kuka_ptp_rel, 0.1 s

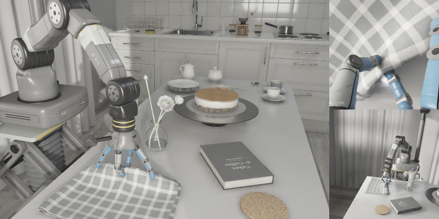R joints 23 53 86 -4 41 -110, 428 -183 49, -1 -5 -100, 0 100 -5, 3, tips 0 -13 123, 82 0 119, 0 4 120, -80 0 120. Torso joints 232. Camera 741 -825 501, -28 89 -36, 96 30 0

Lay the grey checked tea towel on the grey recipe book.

PTP_REL {A1 0.97, A2 -1.86, A3 -1.27, A4 0.71, A5 3.41, A6 -1.56}
GRIP(0.0)
SET_index({index_x -2.5, index_y 0.0, index_z 1.4})
SET_ring({ring_x 2.4, ring_y 0.0, ring_z 0.1})
